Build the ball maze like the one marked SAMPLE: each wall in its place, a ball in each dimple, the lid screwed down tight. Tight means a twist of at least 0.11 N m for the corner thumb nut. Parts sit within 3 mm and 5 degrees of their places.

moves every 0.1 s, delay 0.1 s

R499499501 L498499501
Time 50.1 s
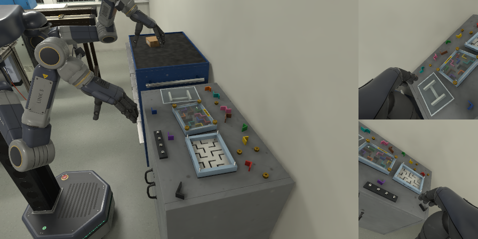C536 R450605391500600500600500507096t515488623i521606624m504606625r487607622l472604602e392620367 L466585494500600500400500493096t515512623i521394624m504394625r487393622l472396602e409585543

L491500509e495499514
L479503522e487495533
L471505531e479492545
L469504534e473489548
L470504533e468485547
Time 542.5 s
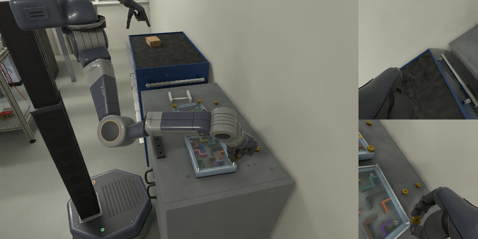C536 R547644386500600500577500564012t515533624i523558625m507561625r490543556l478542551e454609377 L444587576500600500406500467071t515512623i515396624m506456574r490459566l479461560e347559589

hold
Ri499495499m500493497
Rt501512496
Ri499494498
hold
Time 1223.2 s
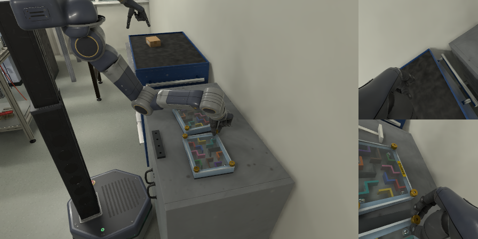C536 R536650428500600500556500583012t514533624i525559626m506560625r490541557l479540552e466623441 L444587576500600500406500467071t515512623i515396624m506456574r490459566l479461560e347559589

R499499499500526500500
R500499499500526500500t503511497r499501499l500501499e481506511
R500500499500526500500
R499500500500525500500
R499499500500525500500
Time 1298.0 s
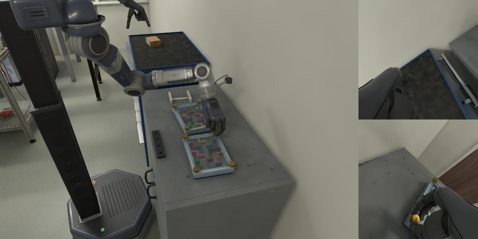C536 R536650428500600500533500406010t515534625i524560625m506558625r490543556l478542551e452618469 L444587576500600500406500467071t515512623i515396624m506456574r490459566l479461560e347558589

R500500499500509500500
R500499499500503500500
hold
hold
hold
hold
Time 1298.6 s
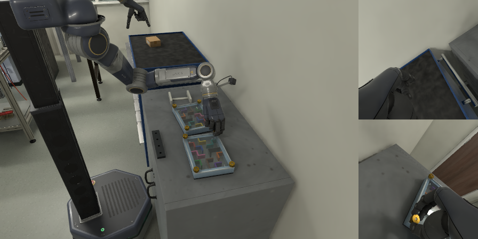C536 R536650428500600499523499403010t515534624i524560625m506558625r490543556l478542551e454617470 L444587576500600500406500467071t515512623i515396624m506456574r490459566l479461560e347558589

hold
hold
hold
hold
hold
hold
Ri497484494m500493497
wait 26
R499500499501507500500
R499500499501513500500
R499499499500509500500
hold
R499500499500501500500t503523491i497483493m500492497
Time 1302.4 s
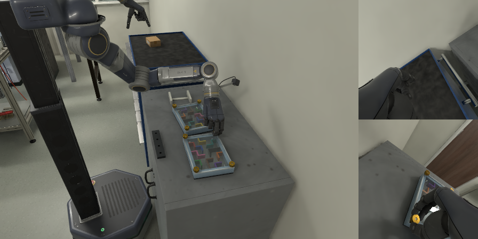C536 R536650428500600500511500401010t515534624i524560625m506558625r490543556l478542551e457615471 L445587576500600500406500467071t515512623i515396624m506456574r490459566l479461560e347558589

hold
Rt503524490i497482492m500492496
hold
Rt504525490i496482492m500491496
Rt504526489i496482492
R499500499
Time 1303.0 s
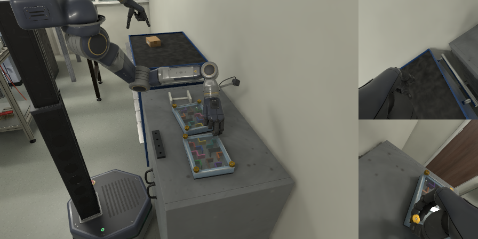C536 R536650428500600500510500401009t514534624i524560625m506558625r490543556l478542551e457614471 L444587576500600500406500467071t515512623i515396624m506456574r490459566l479461560e347558589

Rt504527489i496481492m500491496
hold
Rt505528488i495480491m500490495
hold
Rt505529487m500489495
Rt505530487i493480491
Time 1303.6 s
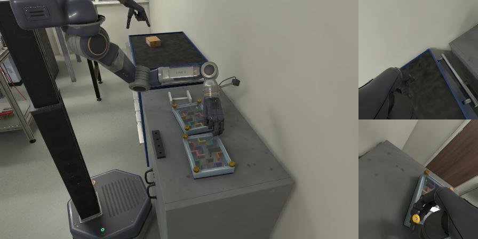C536 R536650428500600500510500401008t514535624i527559625m506558624r490543556l478542551e457615471 L444587576500600500406500467071t515512623i515396624m506456574r490459566l479461560e347558589

hold
hold
Rt505531486i500480491
hold
hold
